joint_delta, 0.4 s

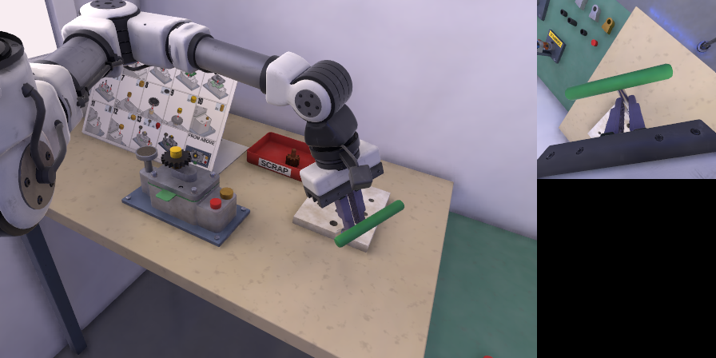R joints -33 95 89 128 95 67 29, 585 -280 134, 11 -37 -92, -78 54 -31, 9. Torso joints 659. Base. Camera 124 -335 517, 74 34 -58, 46 -88 7

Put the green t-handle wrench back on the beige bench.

R577558543516559549515491
